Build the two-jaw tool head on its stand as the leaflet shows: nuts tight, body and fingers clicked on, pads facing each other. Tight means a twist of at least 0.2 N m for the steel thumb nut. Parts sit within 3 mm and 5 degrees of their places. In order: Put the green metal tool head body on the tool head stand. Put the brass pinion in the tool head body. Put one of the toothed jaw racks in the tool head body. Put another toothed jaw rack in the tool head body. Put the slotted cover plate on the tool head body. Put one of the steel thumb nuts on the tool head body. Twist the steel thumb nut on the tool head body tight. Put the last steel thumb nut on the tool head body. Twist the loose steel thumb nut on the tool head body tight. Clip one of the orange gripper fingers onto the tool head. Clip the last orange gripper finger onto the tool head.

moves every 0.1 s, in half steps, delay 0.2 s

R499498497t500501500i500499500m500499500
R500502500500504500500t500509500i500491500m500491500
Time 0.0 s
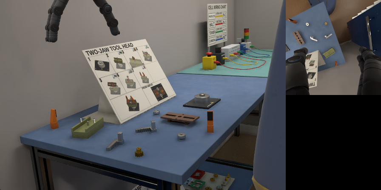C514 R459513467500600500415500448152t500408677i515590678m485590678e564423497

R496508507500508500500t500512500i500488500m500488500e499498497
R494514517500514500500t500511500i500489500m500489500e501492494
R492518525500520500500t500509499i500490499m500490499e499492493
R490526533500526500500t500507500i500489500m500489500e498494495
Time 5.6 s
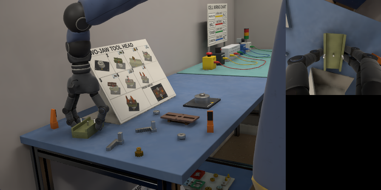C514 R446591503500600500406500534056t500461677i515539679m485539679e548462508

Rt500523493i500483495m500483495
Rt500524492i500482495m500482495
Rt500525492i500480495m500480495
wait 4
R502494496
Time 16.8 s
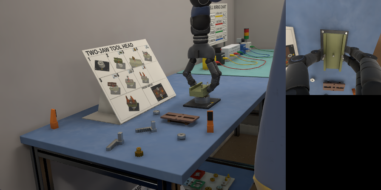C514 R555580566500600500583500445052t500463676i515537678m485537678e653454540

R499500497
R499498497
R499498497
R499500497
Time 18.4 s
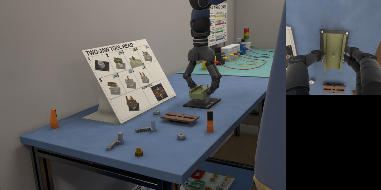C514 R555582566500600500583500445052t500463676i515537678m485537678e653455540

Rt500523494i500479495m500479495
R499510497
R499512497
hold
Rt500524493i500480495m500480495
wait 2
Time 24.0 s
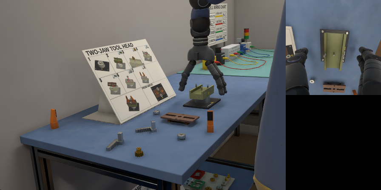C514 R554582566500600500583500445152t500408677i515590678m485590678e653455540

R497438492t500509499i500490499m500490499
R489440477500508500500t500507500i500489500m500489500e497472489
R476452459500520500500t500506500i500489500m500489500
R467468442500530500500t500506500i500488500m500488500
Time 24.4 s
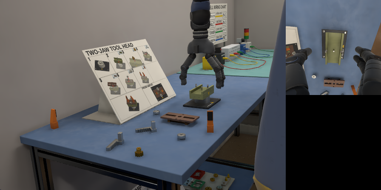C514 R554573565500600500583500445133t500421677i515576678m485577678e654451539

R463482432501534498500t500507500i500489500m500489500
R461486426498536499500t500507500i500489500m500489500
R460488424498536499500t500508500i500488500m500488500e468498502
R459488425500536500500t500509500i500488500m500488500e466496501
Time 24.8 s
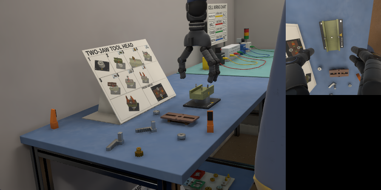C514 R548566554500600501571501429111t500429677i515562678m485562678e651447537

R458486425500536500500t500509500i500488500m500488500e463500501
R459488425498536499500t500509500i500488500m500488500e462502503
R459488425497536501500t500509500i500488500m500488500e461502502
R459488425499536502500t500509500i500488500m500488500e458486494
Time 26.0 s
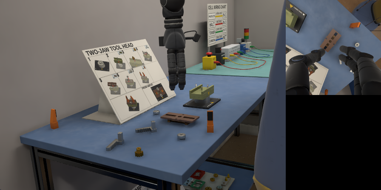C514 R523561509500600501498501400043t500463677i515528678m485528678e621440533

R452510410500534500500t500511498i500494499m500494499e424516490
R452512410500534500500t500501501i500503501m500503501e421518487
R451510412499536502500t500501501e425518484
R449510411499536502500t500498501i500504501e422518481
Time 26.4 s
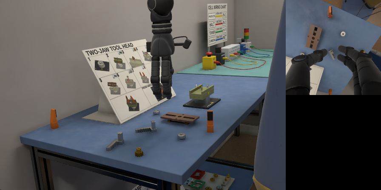C514 R511563487500600501469501405030t500471676i515524678m485524678e603442530

R451510412500536500500e420518477
R450514414500534500500e421522475
R452520417499534502500m500501500e423528474
R461532431499528502500e433536482
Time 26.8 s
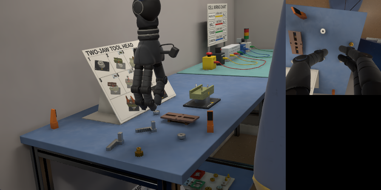C514 R500566469500600501444501417031t500472677i515526678m485526678e585444525

R471546447499518502500e444540487
R481550463497510501500
R488544476
R493528487500502500500
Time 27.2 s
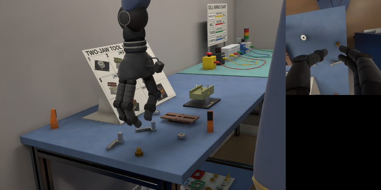C514 R492573454500600501428501430032t500472677i515526678m485526678e569450519

R497510492
hold
hold
hold
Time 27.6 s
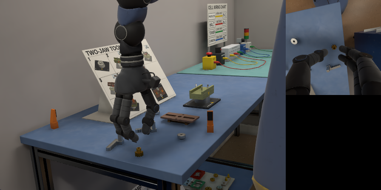C514 R490580451501600500427501432032t500472677i515526678m485526678e565456518

R499504497
R499512497
R499518497
R499522497
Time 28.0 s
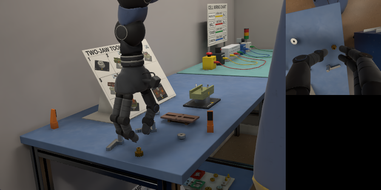C514 R490580451501600500427500432032t500472677i515526678m485526678e565456519

R499528497
R499532497
R499530497e494520504
R500526496e493516501
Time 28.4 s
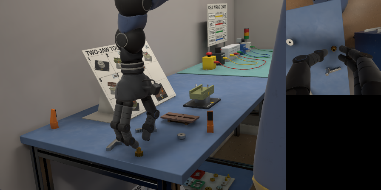C514 R490584451501600500427500432032t500472677i515526678m485526678e563460519

R500520496
R499514497
R499506497
hold
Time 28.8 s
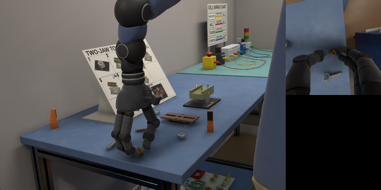C514 R490591451501600500427500432032t500472677i515526678m485526678e561463519

hold
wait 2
Rt500505500i500495500m500495500
hold
Ri500495500m500495500
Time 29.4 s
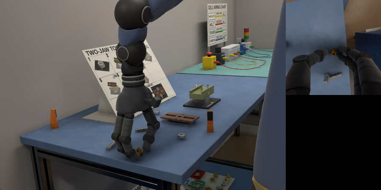C514 R490592450500600500427500432032t500472677i515526678m485526678e561464519

Rt500505500i500495500m500495500
Rt500505500i500495500m500495500
Rt500505500i500495500m500495500
Rt500505500i500494500m500495500
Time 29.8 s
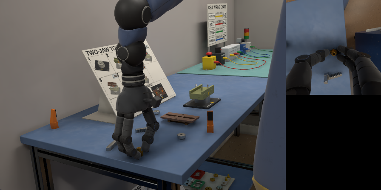C514 R490592450500600500427500432021t500477676i515521678m485521678e561464519

Rt500505500i500494500m500495500
Rt500501500i500499500m500499500
R501500498t500503498i500497498m500497498
Rt500506497i500495498m500495498
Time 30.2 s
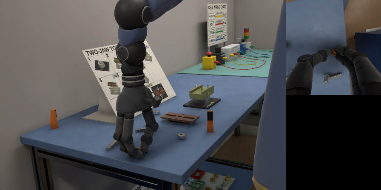C514 R490592450500600500427500432013t500482677i515516679m485517678e561464519

Rt500508496i500494497m500494497
Rt500507497m500495498
Rt500507498m500494498
Rt500507498
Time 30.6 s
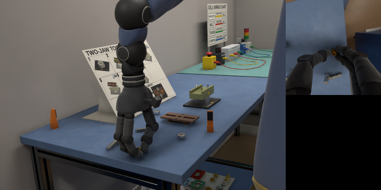C514 R490593451500600500427500432011t500482676i515515678m485516678e561464519

hold
hold
R499496497
R499492497
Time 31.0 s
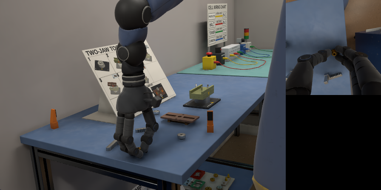C514 R490592451500600500427500432010t500483676i515514677m485516678e561464519

R499488497
R499486497t500501499i500499500m500496499
R499484497t500501500
R499484497t500501500i500499500
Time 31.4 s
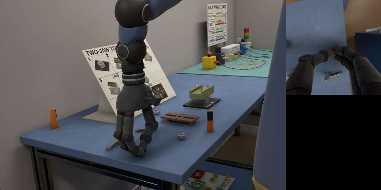C514 R490591451500600500427500432002t500487675i515511676m485513677e562463519

R499486497t500502500i500498500m500498500
R499488497t500502500
Rt500503499i500497500m500497499
Rt500501502i500499502m500498502
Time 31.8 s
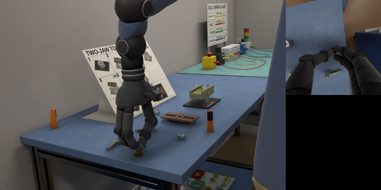C514 R490588451500600500427500432000t500489675i515510676m485511677e562461519

Ri500499502
Rt500500502i500498501m500498501
Rt500499501i500501500m500501500
Rt500497500i500503500m500503500
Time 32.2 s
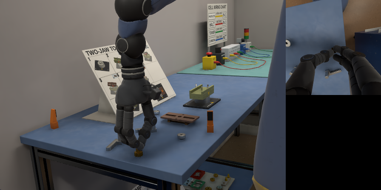C514 R490588451500600500427500432000t500490675i515509677m485509677e562461519

Rt500490500i500510500m500510500
Rt500485500i500515500m500515500
Rt500486500i500514500m500514500
hold
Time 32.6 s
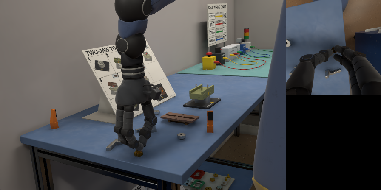C514 R490588451500600500427500432006t500485676i515513678m485513678e562461519

hold
Ri500502500
hold
hold
R499500497
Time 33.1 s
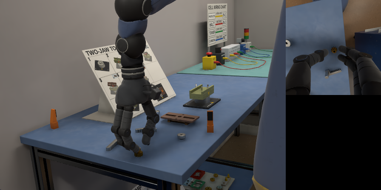C514 R490588451500600500427500432029t500473677i515525678m485525678e562461519

R499504497
R499508497
R501510498
R501512498
R499512497
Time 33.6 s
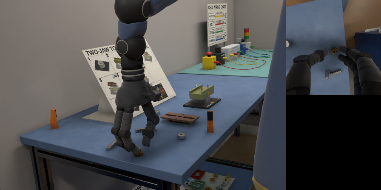C514 R490589451501600500427500432030t500473677i515525678m485525678e562462519

R499508497
R498504499
hold
R499500497
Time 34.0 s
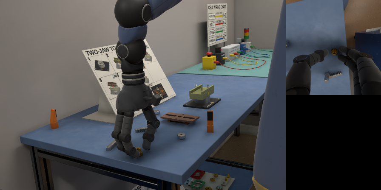C514 R490591451501600500427500432030t500473677i515525678m485525678e562464520

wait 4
R499500497
hold
R499502497
hold
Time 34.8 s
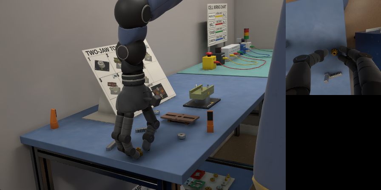C514 R490592451500600500427500432030t500473677i515525678m485525678e561464520

R499502497
hold
R501502498
R499498497
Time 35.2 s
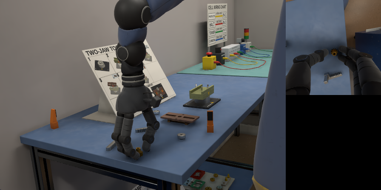C514 R490592451500600500427500432030t500473677i515525678m485525678e561465520

R499498497
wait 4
R501494498
R501490498
R499486497
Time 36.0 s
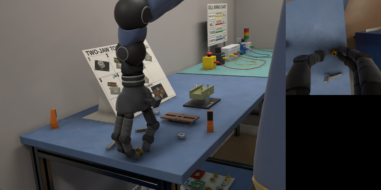C514 R490593451500600500427500432030t500473676i515525678m485525678e561465520

R499484497
R499484497
R499488497
hold
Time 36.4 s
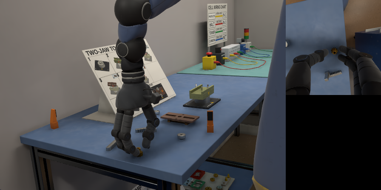C514 R490590451500600500427500432030t500473676i515525678m485525678e562463520

hold
R499498497
hold
Rt500499500i500501500
Rt500490504i500509503m500509503
Rt500473507i500529506m500526505
Rt500447503i500551503m500549503
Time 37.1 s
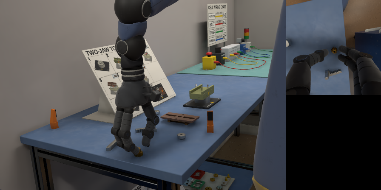C514 R490589451500600500427500432030t500473676i515526678m485525678e562462520

Rt500448498i500553498m500551499
Rt500462494i500536495m500537496
Rt500481495i500521495m500523495
Rt500490497i500509497
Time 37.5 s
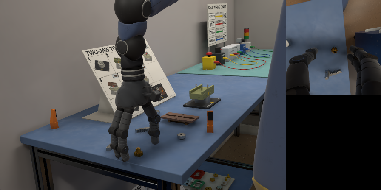C514 R490589451500600500427500432119t500427682i515570683m485568683e562462520

Rt500495498
Rt500503499i500497499m500497499
Rt500513500i500488500m500489500
Ri500488500m500489500
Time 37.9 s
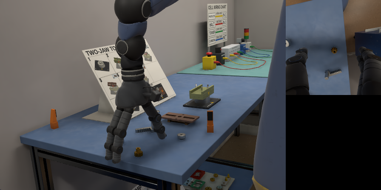C514 R490589451500600500427500432152t500407677i515590678m485590678e562462520

Rt500511500i500489500m500489500
Rt500508499i500489499m500490499
Rt500506500i500489500m500490500
Rt500506500i500489500m500490500
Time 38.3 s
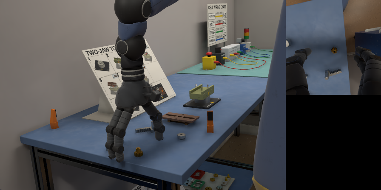C514 R490589451500600500427500432135t500420677i515577678m485578679e562463520

Rt500506500i500488500m500489500
Rt500507500i500488500m500489500
Rt500508500i500488500m500489500
Rt500508500i500488500m500489500
